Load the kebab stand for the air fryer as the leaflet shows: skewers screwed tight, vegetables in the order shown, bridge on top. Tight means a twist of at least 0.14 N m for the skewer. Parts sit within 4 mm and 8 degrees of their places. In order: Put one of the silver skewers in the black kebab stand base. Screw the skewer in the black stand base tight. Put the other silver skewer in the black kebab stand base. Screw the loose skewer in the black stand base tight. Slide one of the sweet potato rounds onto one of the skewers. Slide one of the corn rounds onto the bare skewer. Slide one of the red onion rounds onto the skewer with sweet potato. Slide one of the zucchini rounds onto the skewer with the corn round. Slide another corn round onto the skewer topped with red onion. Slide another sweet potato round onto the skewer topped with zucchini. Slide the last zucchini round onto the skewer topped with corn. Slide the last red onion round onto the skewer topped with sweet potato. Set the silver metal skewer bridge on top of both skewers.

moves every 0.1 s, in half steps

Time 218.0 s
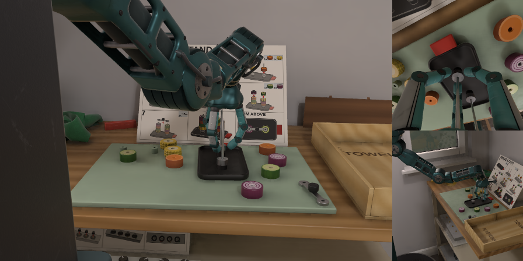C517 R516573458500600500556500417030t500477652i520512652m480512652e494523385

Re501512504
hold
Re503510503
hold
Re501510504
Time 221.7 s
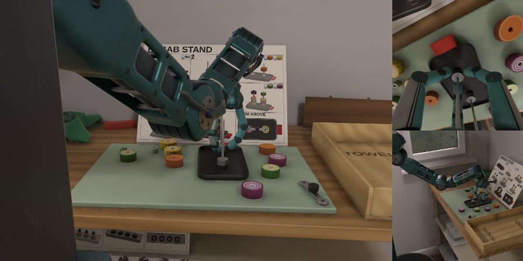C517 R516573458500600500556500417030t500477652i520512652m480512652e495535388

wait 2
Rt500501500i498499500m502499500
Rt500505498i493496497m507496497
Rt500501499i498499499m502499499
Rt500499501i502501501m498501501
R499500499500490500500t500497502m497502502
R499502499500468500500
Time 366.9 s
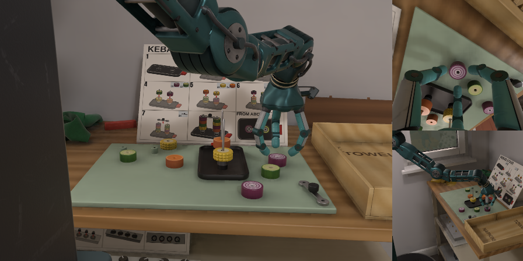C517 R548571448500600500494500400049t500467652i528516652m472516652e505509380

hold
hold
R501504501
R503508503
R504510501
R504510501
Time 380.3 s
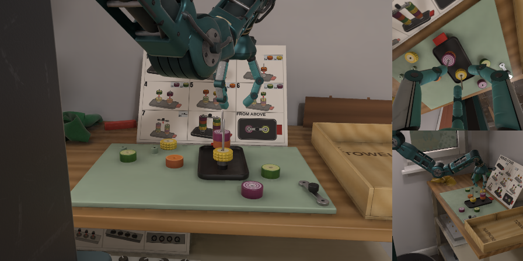C517 R522545451500600500546500411049t500467652i529517652m471517652e497511384

R544508453500504500500
R542512455500504500500
R538522459499504501500
R534530463499504501500
R533540465500504500500
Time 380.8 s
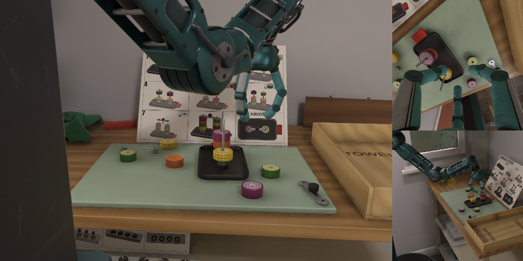C517 R532550440499600500543500410049t500467652i529517652m471517652e501515377

R533544465
R531544466499504499500
R528546469
R523548475500504500500
R518552479
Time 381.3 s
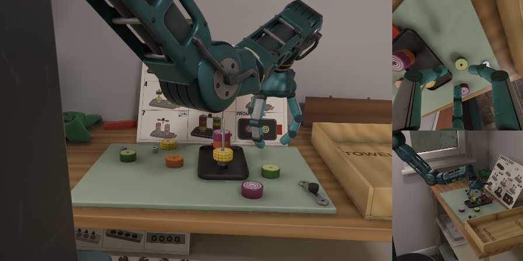C517 R539562432500600500540500408049t500467652i529517652m471517652e502519370

R511548489
R504544496
R500534500
R500524500
R501512499
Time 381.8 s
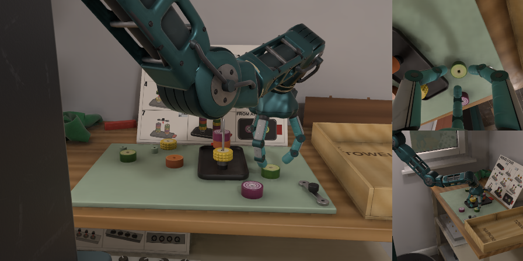C517 R540571432500600500540500408049t500467652i529517652m471517652e501521368

hold
hold
hold
R500502500
R501506501
R504510501
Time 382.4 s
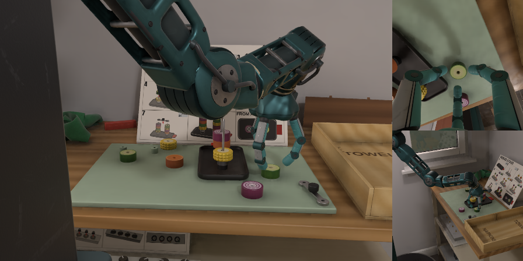C517 R541572431500600500540500408049t500467652i529517652m471517652e502521368

R506512500
R506512500
R501512499
R500510500
R499512501
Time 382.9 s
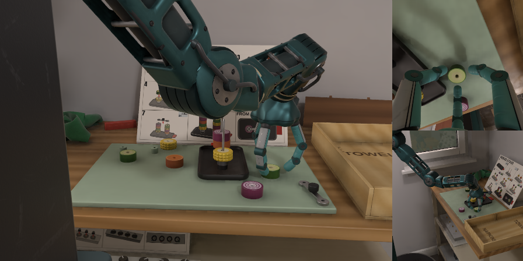C517 R541575431500600500540500408049t500467652i529517652m471517652e502521368

R500512503
R500512500
R500508500
R500506500
hold
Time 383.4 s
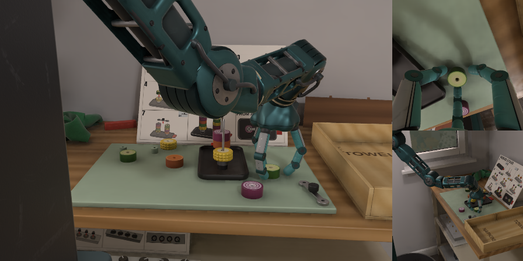C517 R541578431500600500540500408049t500467652i529517652m471517652e502521368

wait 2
Rt500503500i496498500m504498500
Rt500504500
Ri496498500m504498500
Rt500504500i496498500m504498500
Rt500504500i496498500m504498500
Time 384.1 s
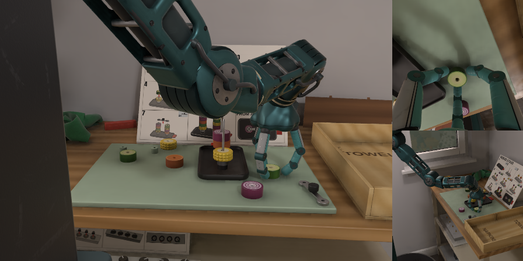C517 R541577432500600500540500408040t500472652i524514652m476514652e502521368

Ri496498500m504498500
Rt500499500i496498500m500500499
Rt500501500i498499499m502499499
Rt500507498i493496497m509495497
Rt500511497i489494495m513492495
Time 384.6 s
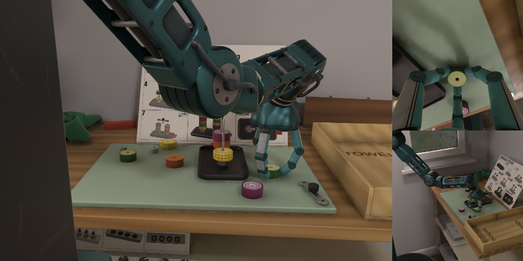C517 R541577432500600500540500408035t500474652i521512652m477513652e502521368

hold
hold
R499492499
R499482499t500509496
R500472500
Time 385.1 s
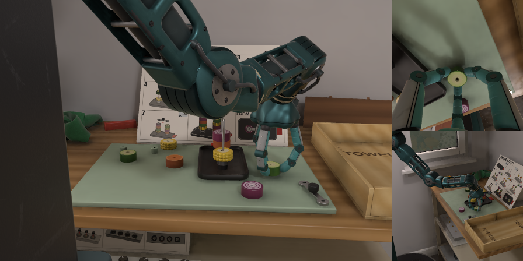C517 R541576431500600500540500408034t500474652i521512652m478513652e502521368

R499466501
R497456503
R493448504
R489444506
R484444504
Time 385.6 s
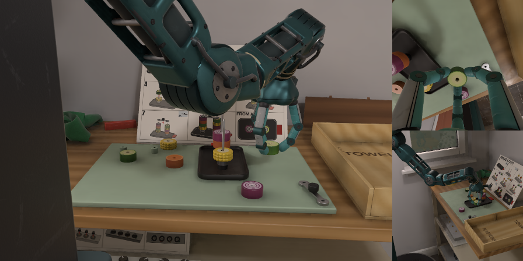C517 R540563432500600500540500408034t500474652i521512652m478513652e502520369

R483442503
R482440501
R482442501
R483444503
R479448504
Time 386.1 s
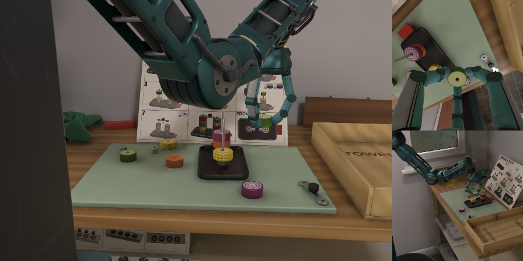C517 R536550433500600500540500408034t500474652i521512652m478513652e502519372

R473454507
R459472510
R448486513
R441496514m511492495
R442498516m511492495
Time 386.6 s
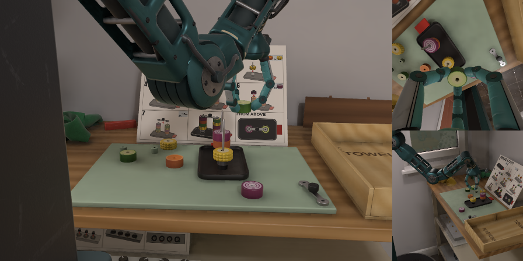C517 R523543436500600500540500408034t500474652i521512652m478513652e497519374

R450500513m511492495
R462504507m511492495
R475508503m511492495
R486512503m511492495
R496510501m511492495
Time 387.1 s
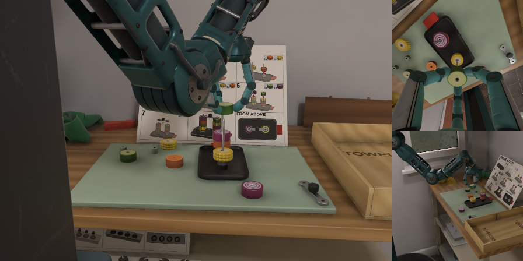C517 R516544437500600500540500408034t500474652i521512652m478513652e492522375

Rm511492495
Rm511492495
R500500500m511492495
Rm511491495
R500502500m511491495
R500506503m511491495
R500506503m511491495
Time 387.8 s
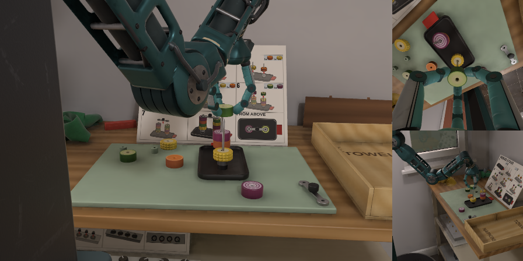C517 R516546438500600500540500408034t500474652i521512652m478513652e492522374

R501506501m511491495
R500508500m511491495
R500508500m511491495
R500508500m511491495
R500508500m511491495
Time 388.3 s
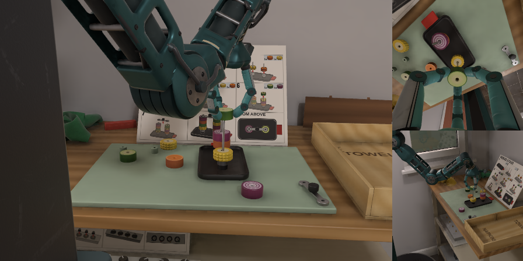C517 R516548438500600500540500408034t500474652i521512652m478513652e492523374

R500510500m511491495
R500508500m511491495
R500508500m511491495
R500508500m511491495
R500510500m511491495
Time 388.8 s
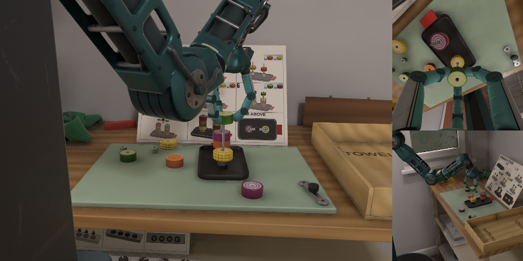C517 R516550438500600500540500408034t500474652i521512652m478513652e491523373

R501512501m511491495
R501512501m511491495
R500512500m511491495
R500512500t500510496i489493495m512490494
R500512500t500509497i490494496m511491495
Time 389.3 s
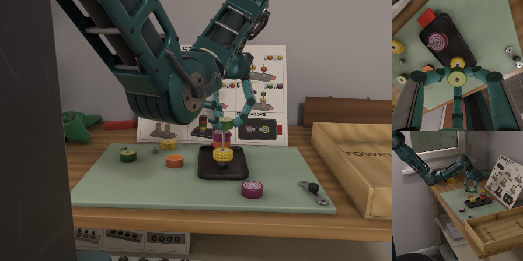C517 R516553438500600500540500408034t500474652i521512652m478513652e491524372

R500510500m511491495
R500510500i491495496m511491495
R500510500m511490495
R500512500m511490495
R500512500m511490495
